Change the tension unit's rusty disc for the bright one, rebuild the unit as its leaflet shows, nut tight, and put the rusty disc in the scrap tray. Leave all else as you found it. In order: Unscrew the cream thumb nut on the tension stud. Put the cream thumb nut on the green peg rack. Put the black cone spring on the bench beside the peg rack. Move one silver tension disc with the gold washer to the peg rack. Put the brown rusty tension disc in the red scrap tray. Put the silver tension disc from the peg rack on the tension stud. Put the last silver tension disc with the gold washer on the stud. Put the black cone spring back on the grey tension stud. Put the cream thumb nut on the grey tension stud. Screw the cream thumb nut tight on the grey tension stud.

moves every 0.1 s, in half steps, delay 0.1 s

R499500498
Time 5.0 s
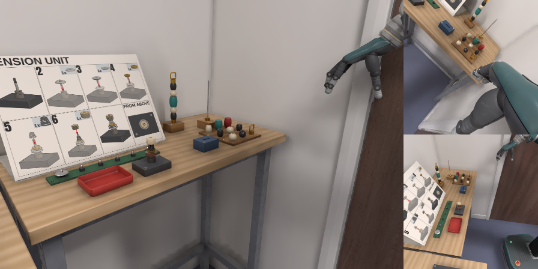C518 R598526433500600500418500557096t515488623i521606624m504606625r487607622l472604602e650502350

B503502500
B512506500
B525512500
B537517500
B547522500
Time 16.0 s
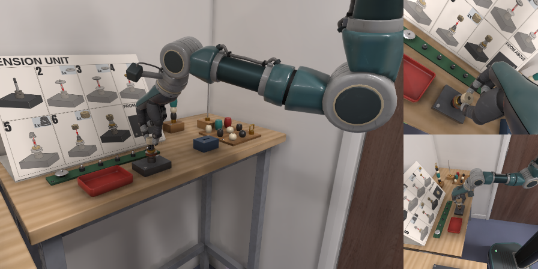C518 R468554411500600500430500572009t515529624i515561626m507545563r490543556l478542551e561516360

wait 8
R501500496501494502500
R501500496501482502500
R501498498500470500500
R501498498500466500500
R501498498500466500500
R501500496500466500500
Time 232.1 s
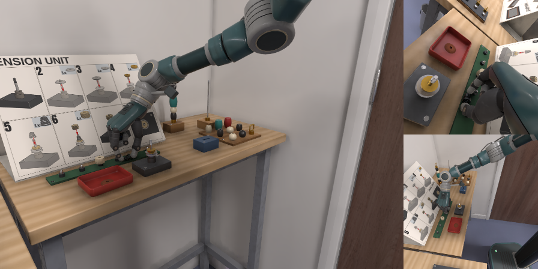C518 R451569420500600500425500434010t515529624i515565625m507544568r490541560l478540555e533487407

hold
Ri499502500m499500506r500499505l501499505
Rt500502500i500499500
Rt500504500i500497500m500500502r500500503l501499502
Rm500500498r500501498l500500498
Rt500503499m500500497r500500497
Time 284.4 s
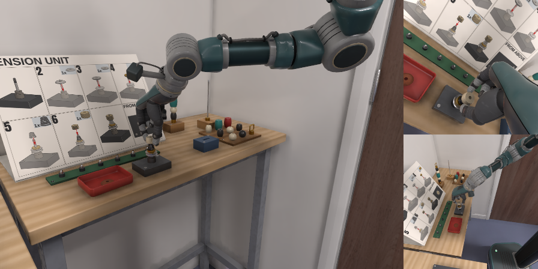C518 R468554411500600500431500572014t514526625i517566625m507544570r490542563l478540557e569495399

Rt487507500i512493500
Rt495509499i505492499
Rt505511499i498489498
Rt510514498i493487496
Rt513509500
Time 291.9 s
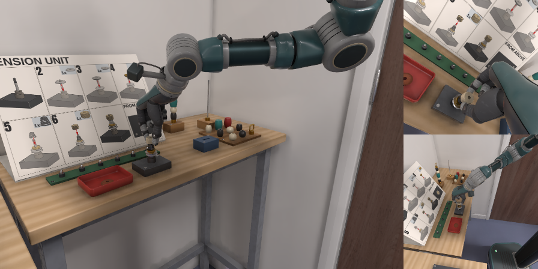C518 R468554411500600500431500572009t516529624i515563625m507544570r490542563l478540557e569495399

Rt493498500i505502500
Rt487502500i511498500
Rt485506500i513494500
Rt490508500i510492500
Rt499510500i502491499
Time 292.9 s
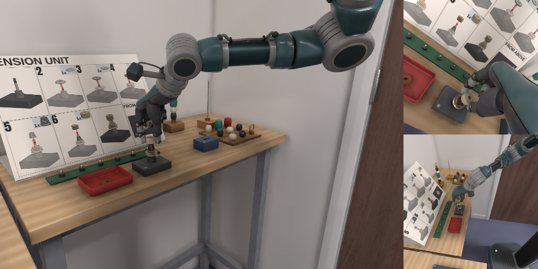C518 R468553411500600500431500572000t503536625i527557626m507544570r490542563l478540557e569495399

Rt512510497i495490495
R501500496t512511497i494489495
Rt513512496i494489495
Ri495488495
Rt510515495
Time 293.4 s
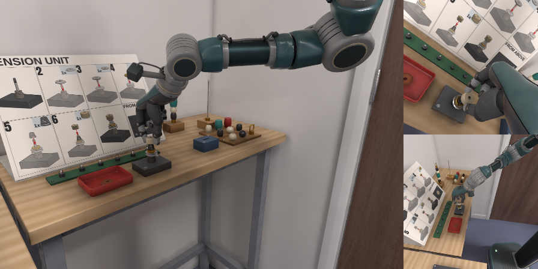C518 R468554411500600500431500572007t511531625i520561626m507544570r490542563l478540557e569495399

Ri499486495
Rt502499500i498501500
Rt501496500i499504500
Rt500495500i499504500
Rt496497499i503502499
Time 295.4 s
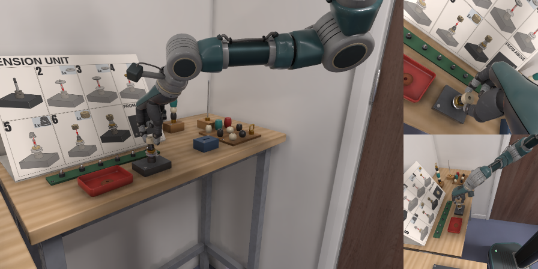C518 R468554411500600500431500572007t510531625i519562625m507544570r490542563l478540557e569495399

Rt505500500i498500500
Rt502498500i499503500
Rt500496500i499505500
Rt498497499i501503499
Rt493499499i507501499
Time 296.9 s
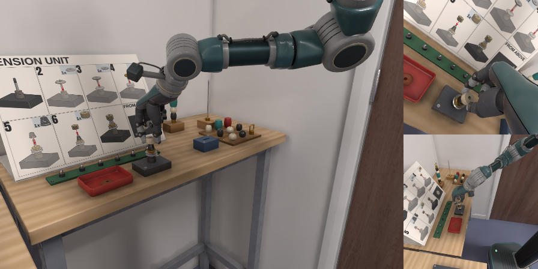C518 R468554411500600500431500572001t504535625i526557626m507544570r490542563l478540557e569495399

Rt513511496
Ri495488495
Rt511514495i496487495
Rt510515495
hold
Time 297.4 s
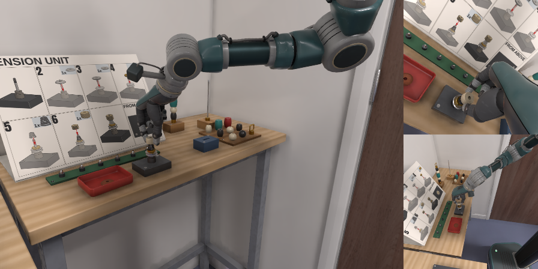C518 R468554411500600500431500572008t512530625i517562625m507544570r490542563l478540557e569495399

Rt503499499i499502500
Rt501496499i499505500
hold
Rt495498500i504502500
Rt489502500i511498500
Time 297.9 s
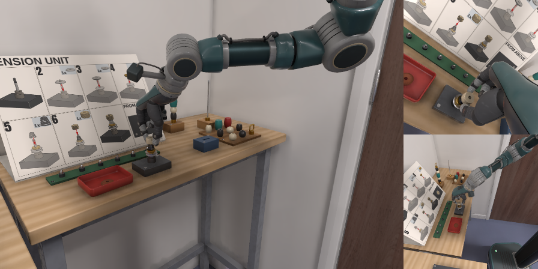C518 R468554411500600500431500572014t516527624i515566625m507544570r490542563l478540557e569495399

Rt485506500i514494500
Rt489508500i511492499
Rt497509500i503492499
Rt506512499i496489497
Rt511513498i493487496
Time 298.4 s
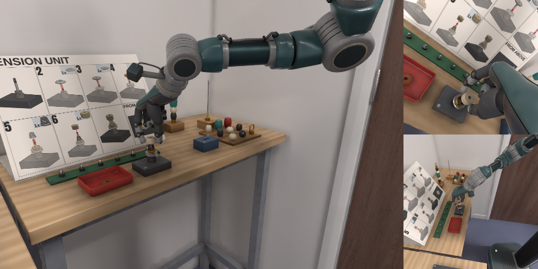C518 R468554411500600500431500572001t501535624i529558625m507544570r490542563l478540557e569495399

Rt512508499i494490497
Ri495491497
Rt512508498i495491496
Ri495490495
Rt511511496i494490495
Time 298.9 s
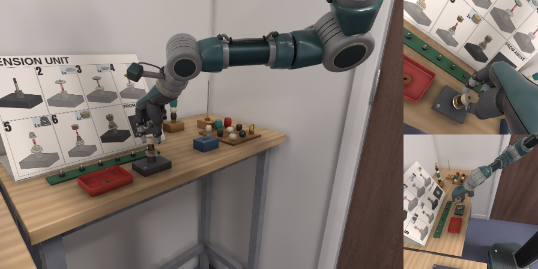C518 R468554411500600500431500572003t506534625i525558625m507544570r490542563l478540557e569495399

Rt511512496
Rt511513495i495488495
Rt510514495
hold
Rt503500500i499501500
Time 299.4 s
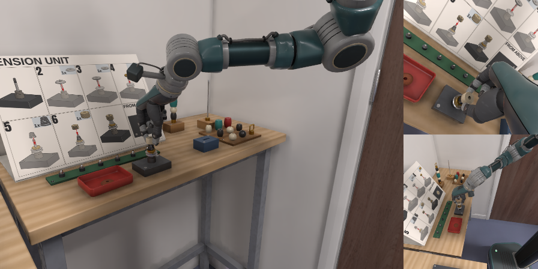C518 R468554411500600500431500572008t514530624i516562625m507544570r490542563l478540557e569495399

Rt501497500i499504500
Rt500496500i499505500
Rt497497500i502503500
R499500498t491500500i508500500
Rt487504500i513496500
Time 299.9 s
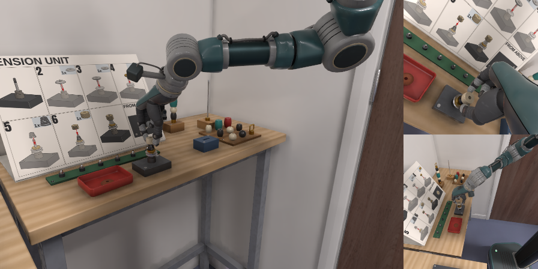C518 R468554411500600500431500572014t514526625i516567625m507544570r490542563l478540557e569495399

Rt487507500i513493500
Rt493508500i506492500
Rt502511499i499490498
Rt509513498i493487496
Rt511513498i493487496
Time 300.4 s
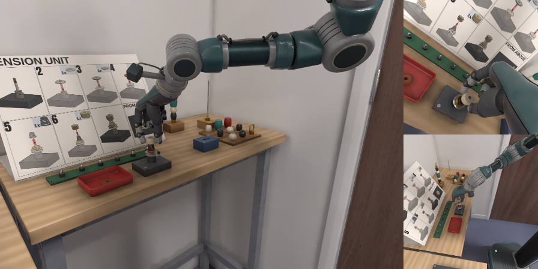C518 R468554411500600500431500572000t501535625i528557625m507544570r490542563l478540557e569495399

Rt512508499i495490497
Rt512508499i495491497
Rt512509498i495490496
Rt512511497i495490495
Rt511512496i495489495
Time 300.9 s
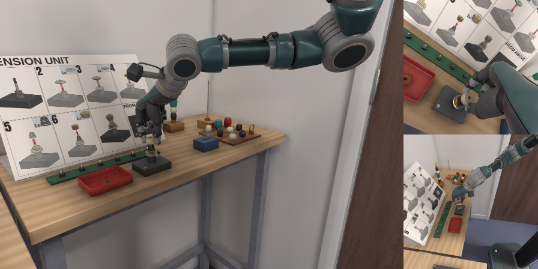C518 R468554411500600500431500572004t506533625i524559626m507544570r490542563l478540557e569495399

Rt511513495i495488494
Rt511514495i496488495
Ri498487495
hold
Rt502498499i499502500
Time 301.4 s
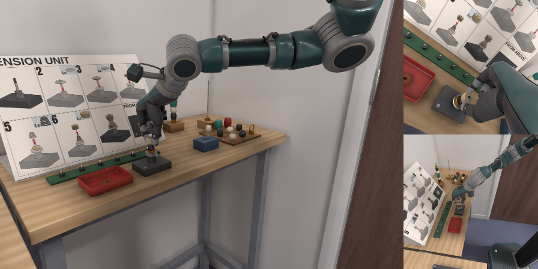C518 R468554411500600500431500572008t515530625i516562625m507544570r490542563l478540557e569495399

Rt500496499i499505500
Rt498496500i500505500
Rt493498500i505502500
Rt487502500i511498500
Rt486507500i514494500
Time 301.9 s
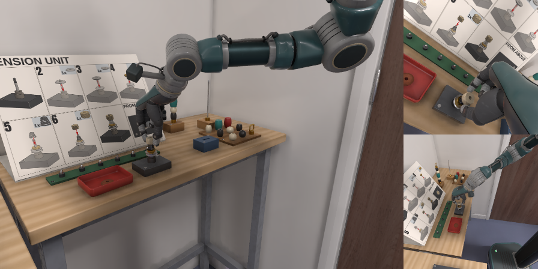C518 R468554411500600500430500572014t512526624i518566625m507544570r490542563l478540557e569495399

Rt490508500i509492500
Rt499510500i502491499
Rt507512499i495488497
Rt511513498i493487496
Rt512508499i494490497
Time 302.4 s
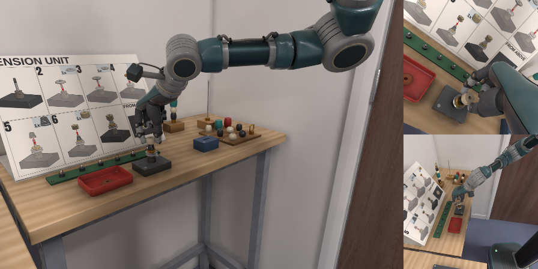C518 R468554411500600500431500572000t502536625i528557625m507544570r490542563l478540557e569495399

Rt512508499
Rt513508498
Rt513510497i495490495
Rt513511496i494489494
Rt512513496i494489494
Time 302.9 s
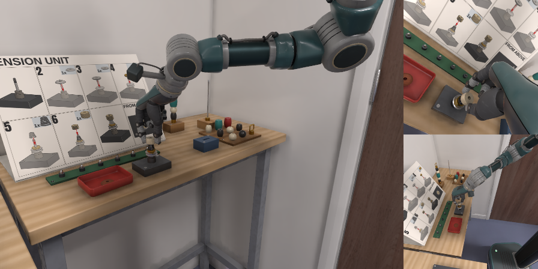C518 R468554411500600500431500572005t507532625i524559626m507544570r490542563l478540557e569495399

Rt511514495i496488495
Ri497487495
Rt508515495i499486496
Rt502499500i498501500
Rt501496500i500504500
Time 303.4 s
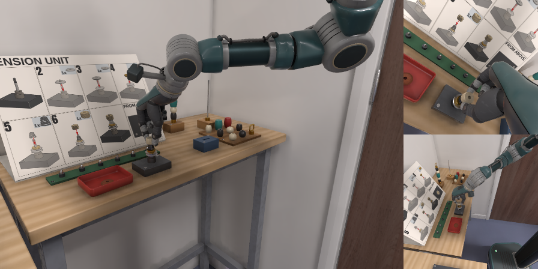C518 R468554411500600500431500572008t516531625i515562625m507544570r490542563l478540557e569495399

Rt500495500i500504500
Rt496497500i503503500
Rt490501500i509499500
Rt485505500i513495500
Rt487508500i512493500
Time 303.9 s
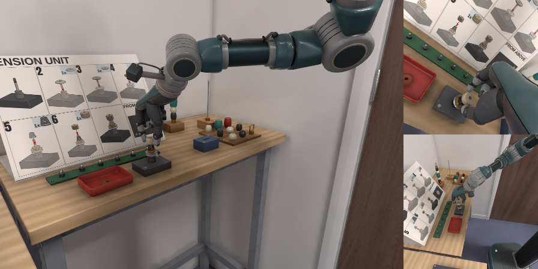C518 R468554411500600500430500572013t509527625i521566625m507544570r490542563l478540557e569495399

Rt495509499i505492499
Rt504512499i497489498
Rt510513498i493487496
Rt513509499
Ri495491496
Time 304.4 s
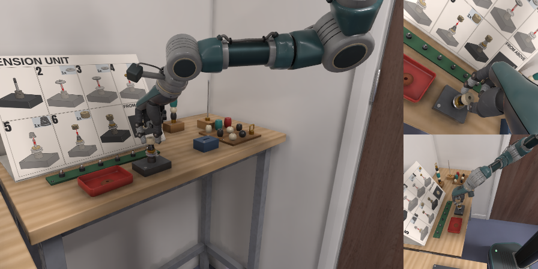C518 R468554411500600500431500572000t502536624i527557625m507544570r490542563l478540557e569495399

Ri495491496
Rt512509498i495490496
Rt512510496i494490495
Rt513511496i494489495
Rt513513496
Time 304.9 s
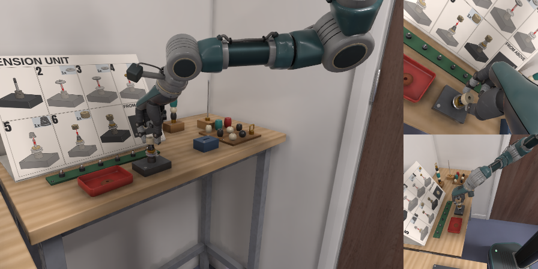C518 R468554411500600500431500572005t507532625i522560625m507544570r490542563l478540557e569495399

Rt511514495i496487495
Rt510516495
Rt503500499i498500500
Rt501498499i500503500
Rt500496500i499505500
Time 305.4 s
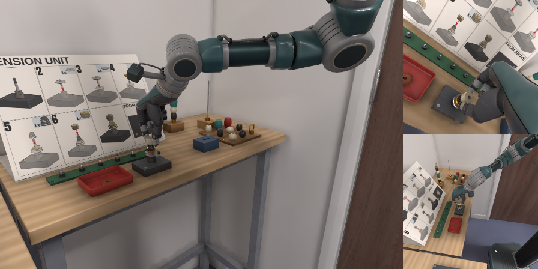C518 R468554411500600500431500572009t516529625i515563625m507544570r490542563l478540557e569495399

Rt498497500i501503500
Rt492499500i506501500
Rt487503500i512497500
Rt486507500i514493500
Rt491508500i508492500
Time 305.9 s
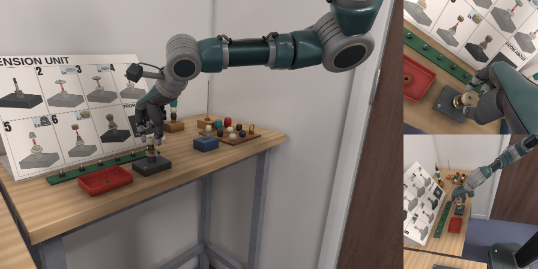C518 R468554411500600500431500572012t506528625i524565625m507544570r490542563l478540557e569495399

Rt500510499i500490498
Rt509513498i494487496
Rt511513498i493487495
Rt512508499i495491497
Rt512508499i495491497
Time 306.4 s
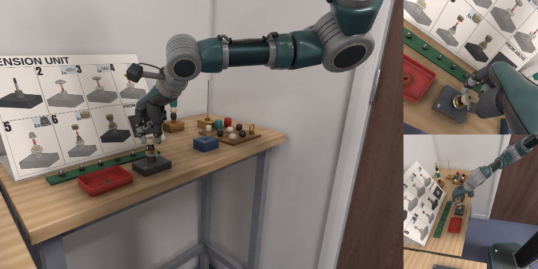C518 R468554411500600500431500572000t502536624i527557625m507544570r490542563l478540557e569495399

Rt512509498i495491496
Rt512510497i494490495
Rt512511497
Rt513512496i495489495
Ri496488495
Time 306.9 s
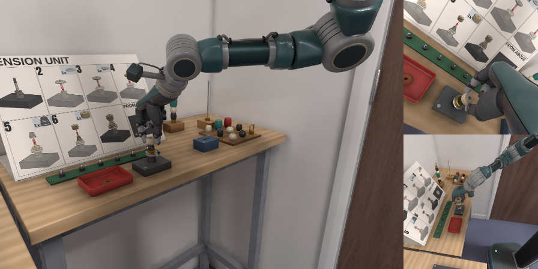C518 R468554411500600500430500572005t506532625i522560625m507544570r490542563l478540557e569495399

Rt512514495
hold
Rt505499500i498502500
Rt504496500i498505500
Rt503496500
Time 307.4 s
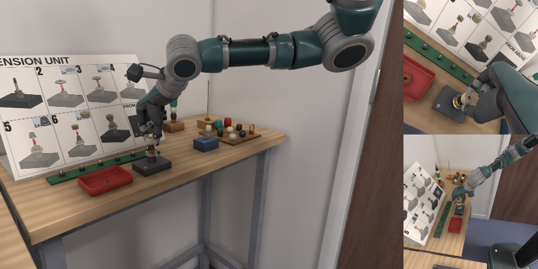C518 R468554411500600500430500572010t513529625i516563625m507544570r490542563l478540557e569495399

Rt496498500i504502500
Rt489502500i510498500
Rt485506500i513495500
R501500498t489508500i511493500
Rt497509499i504492499
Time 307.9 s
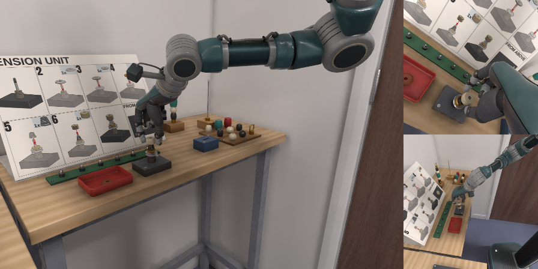C518 R468554411500600500431500572009t503529625i526563625m507544570r490542563l478540557e569495399

Rt506512499i497489498
Rt511513498i493486496
Rt512508499i494490496
Rt512508499
Ri494490496
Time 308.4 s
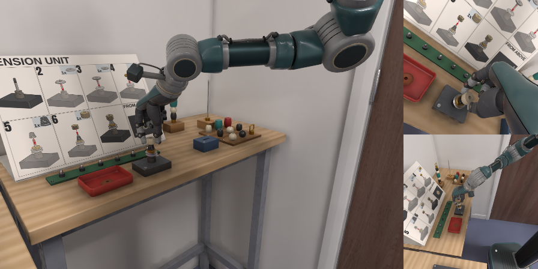C518 R468554411500600500430500572000t503536624i527557625m507544570r490542563l478540557e569495399

Rt513509498i494490496
Rt514510497i494490495
Rt514511496i495489495
Rt514512496i495488495
hold
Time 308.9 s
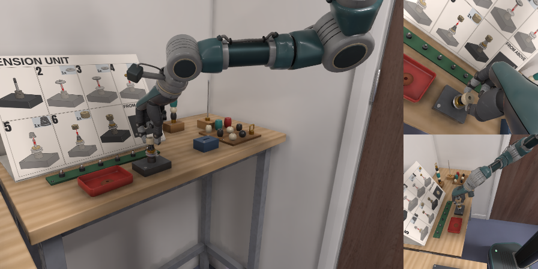C518 R468554411500600500430500572005t506532624i521561625m507544570r490542563l478540557e569495399

Rt513514496
Rt508499500i498501500
Rt507496500i498504500
Rt507495500i498505500
Rt500497500i501503500
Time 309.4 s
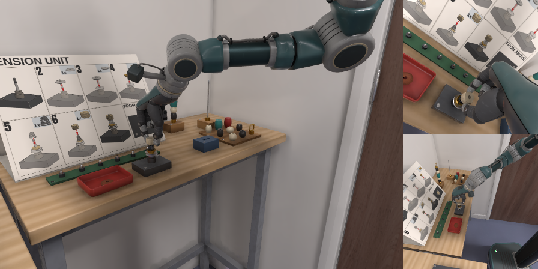C518 R469554411500600500430500572011t514529624i516564625m507544570r490542563l478540557e569495399

Rt491500500i507500500
Rt486504500i513496500
Rt486507500i513493500
Rt494508500i507492499
Rt503511499i499490498
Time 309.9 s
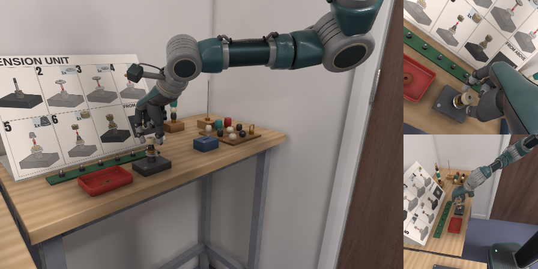C518 R468554411500600500431500572007t501531625i529561626m507544570r490542563l478540557e569495399

Rt510513498i494487496
Rt511513498i493487496
Rt512508499i494490496
Ri494490496
Rt512509498i494490496
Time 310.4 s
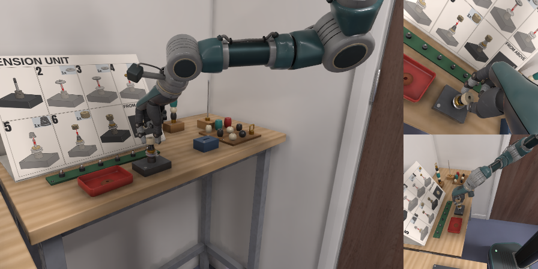C518 R468554411500600500431500572000t503536624i527557625m507544570r490542563l478540557e569495399

Rt513509497i494490495
Rt514510496i494490495
Rt515511496i495489495
Ri496489495
Rt515513497i498488496
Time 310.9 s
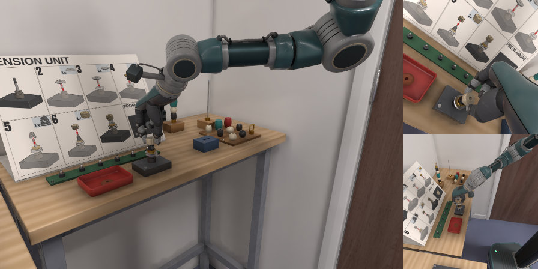C518 R468554411499600500430500572005t505533623i519560625m507544570r490542563l478540557e569495399

Rt514514496
Rt510497500i498503500
Rt509494501i497506500
Rt506495501i498505500
Rt497498500i505502499
